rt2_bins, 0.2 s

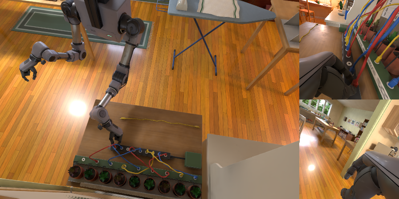R 497 -343 180, 35 -2 -94, 74 -60 29, 10, tips 15 29 124, 22 64 126, 5 43 74, -11 40 66, -27 38 59. L 654 352 55, 69 17 -71, 39 -91 16, 0, tips 15 -35 124, 21 -55 126, 5 -45 63, -12 -43 56, -28 -40 51. Base. Camera 848 619 1158, -46 -15 -87, -37 93 3

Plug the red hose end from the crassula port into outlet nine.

0 128 128 128 128 128 128 229 128 128 128 128 128 128 128 128 128 128 128 128 128 128 128 128 128 127 128 128 128 255 128 128 128 128 128 128 128 128 128 128 128 128 128 128 128 128 128 128
